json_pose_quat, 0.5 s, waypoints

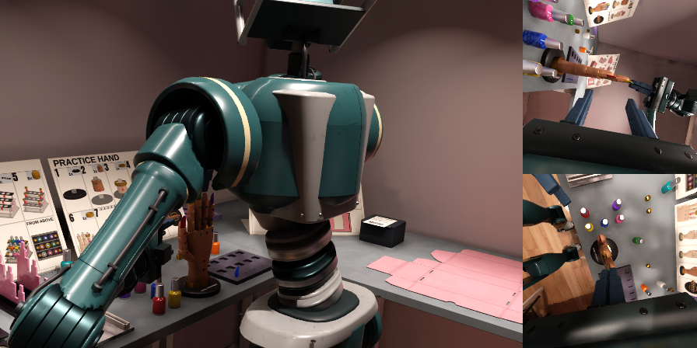R 343 -110 265, 14 6 -99, 99 0 14, 2. L 290 44 183, 38 -93 0, 0 0 100, 56. Base. Camera -479 772 527, 58 -79 -18, -79 -60 7
{"right": {"position": [0.343, -0.110, 0.265], "rotation": [0.027, 0.705, 0.705, 0.073], "gripper": 0.002}, "left": {"position": [0.290, 0.044, 0.183], "rotation": [0.695, 0.693, 0.137, 0.136], "gripper": 0.056}, "base": [0.000, 0.000, 0.000]}

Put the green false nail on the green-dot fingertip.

{"right": {"position": [0.344, -0.109, 0.257], "rotation": [0.020, 0.705, 0.706, 0.064], "gripper": 0.008}, "left": {"position": [0.290, 0.044, 0.182], "rotation": [0.693, 0.694, 0.136, 0.137]}}
